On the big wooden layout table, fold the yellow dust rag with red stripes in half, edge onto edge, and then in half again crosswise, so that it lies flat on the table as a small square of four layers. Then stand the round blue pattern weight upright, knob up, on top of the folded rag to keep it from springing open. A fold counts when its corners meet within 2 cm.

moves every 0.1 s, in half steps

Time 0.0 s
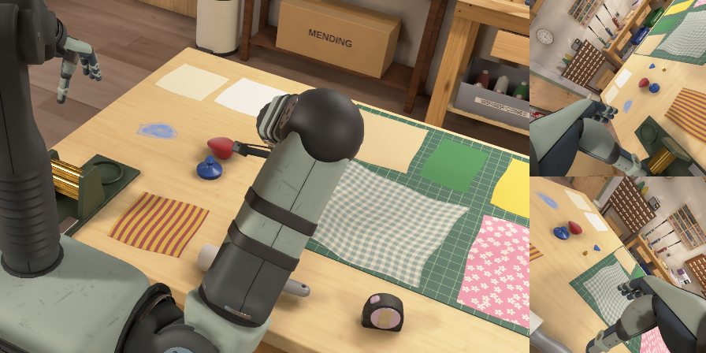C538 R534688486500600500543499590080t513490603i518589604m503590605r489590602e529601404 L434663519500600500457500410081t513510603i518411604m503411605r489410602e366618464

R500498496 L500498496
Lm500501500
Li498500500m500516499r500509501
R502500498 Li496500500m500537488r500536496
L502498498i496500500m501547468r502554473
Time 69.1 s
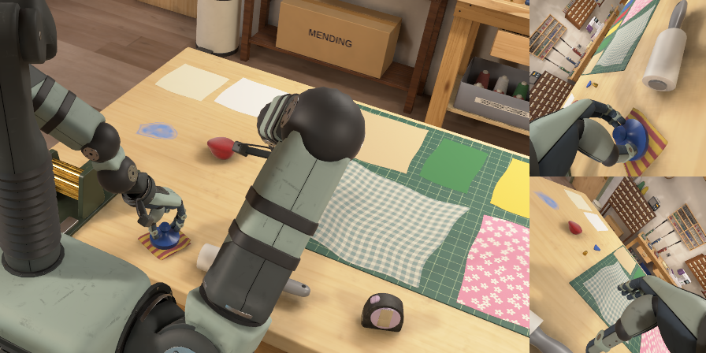C538 R534688486500600500543499590080t513490603i518589604m503590605r489590602e529601404 L476731502500600500426500433037t512487604i520439605m506438605r492464550e405635486

Lt500503500r500501504
Lr500501504
Lm500499500r500501504
hold
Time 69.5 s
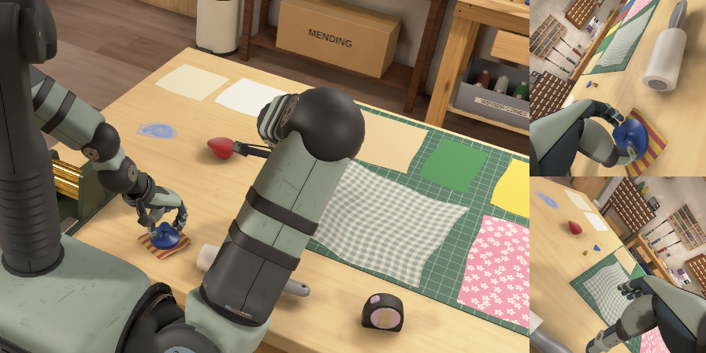C538 R534688486500600500543499590080t513490603i518589604m503590605r489590602e529601404 L476731502500600500426500433043t512489604i520434605m505433605r492466555e405635486

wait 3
L498496498
hold
hold
L500498498
hold
L500496498
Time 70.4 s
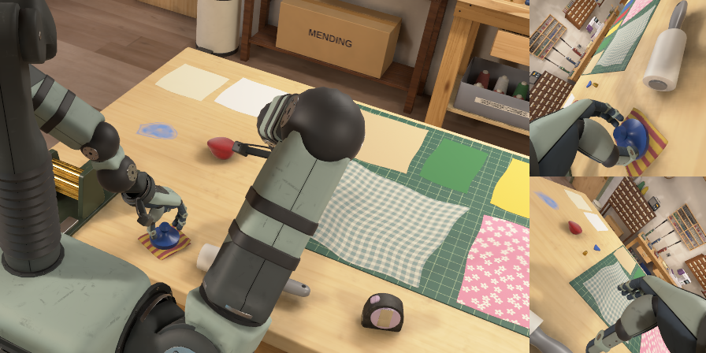C538 R534687486500600500543499590080t513490603i518589604m503590605r489590602e529601404 L476731502500600500426500433043t512489604i520434605m505433605r492466555e405635486

hold
L500480498t500503500i500496500m500496500
L500448498t500506500i500493500m500493500e488474488
L494424498t500509500i500491500m500491500e473460483
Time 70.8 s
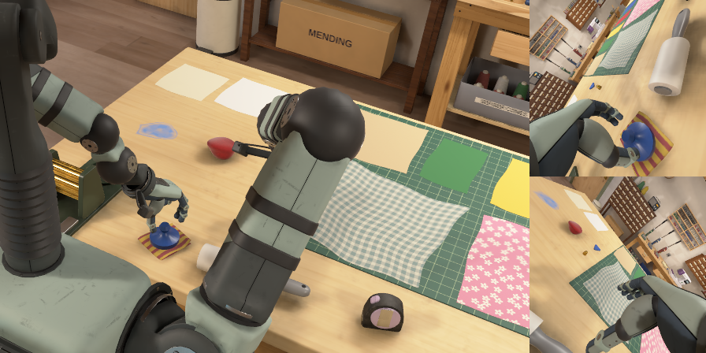C538 R534688486500600500543500590080t513490603i518589604m503590605r489590602e529601404 L476724502500600500426501433051t512492604i520429605m505429605r492466555e404632485

L482420501
L468426507
L454434512
L449436514
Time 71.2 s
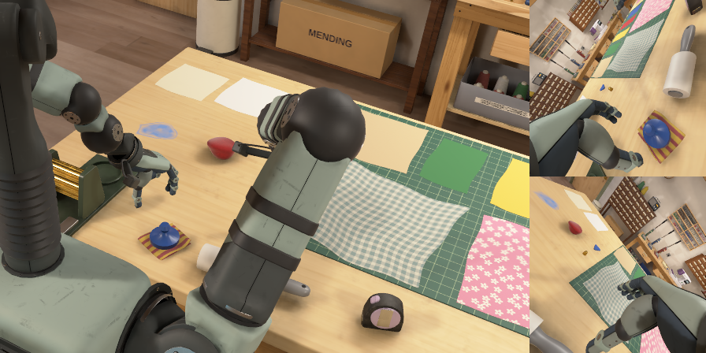C538 R534687486500600500543499590080t513490603i518589604m503590605r489590602e529601404 L469709504501600500426501432061t512498604i520424605m505424605r492466555e393624480

L447436514
L458450510
L478476503
hold
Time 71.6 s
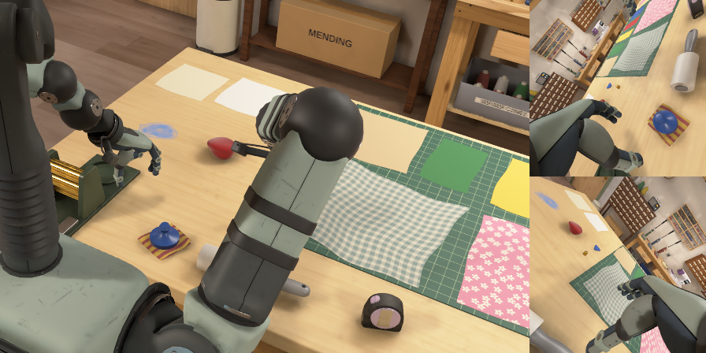C538 R534687486500600500543499590080t513490603i518589604m503590605r489590602e529601404 L461701506501600500426501433061t512498604i520424605m505424605r492466555e383621475

hold
hold
hold
hold
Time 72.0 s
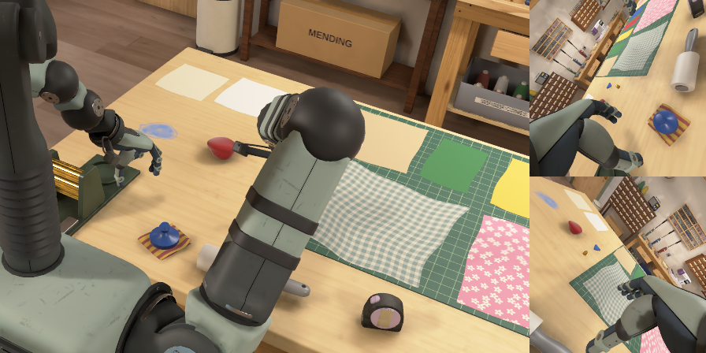C538 R534688486500600500543500590080t513490603i518589604m503590605r489590602e529601404 L462702506500600500426500433061t512498604i520424605m505424605r492466555e383621475

hold
hold
hold
hold
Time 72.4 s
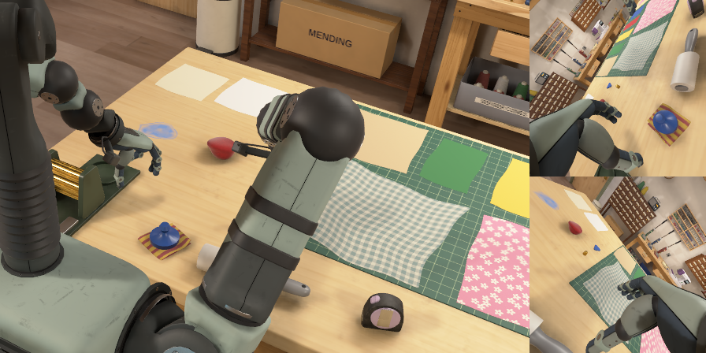C538 R534687486500600500543499590080t513490603i518589604m503590605r489590602e529601404 L462702506500600500426500433061t512498604i520424605m505424605r492466555e383621475

L500498498
hold
hold
hold
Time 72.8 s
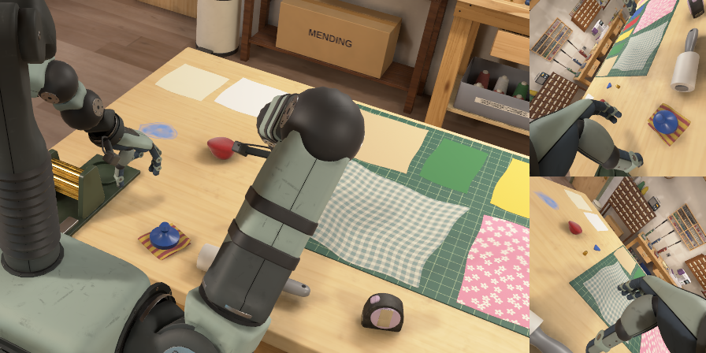C538 R534687486500600500543499590080t513490603i518589604m503590605r489590602e529601404 L462701506500600500426500433061t512498604i520424605m505424605r492466555e383621475

done
